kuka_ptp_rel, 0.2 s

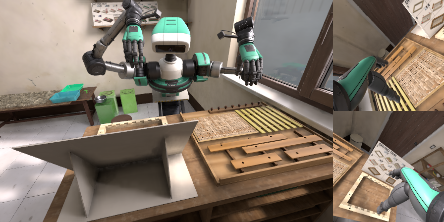R joints 133 45 -58 106 -93 115 -123, 471 -161 353, 0 0 -100, 100 0 0, 96, tips 15 -12 123, 21 106 124, 4 106 125, -13 107 122, -28 104 102. L joints 99 59 -32 113 77 -114 34, 496 279 264, -5 6 -100, -99 10 5, 96, tips 15 12 123, 21 -106 124, 4 -106 125, -13 -107 122, -28 -104 102. Torso joints 104. Base. Camera 1113 -103 476, -87 5 -49, 8 100 -4

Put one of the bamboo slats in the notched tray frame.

R: PTP_REL {A1 -0.30, A2 0.15, A3 -0.09, A4 0.21, A5 -0.06, A6 -0.20, A7 0.03}
L: PTP_REL {A1 1.21, A2 3.69, A3 -4.44, A4 -1.35, A5 5.31, A6 2.34, A7 -10.41}
SET_torso({t1 1.2})
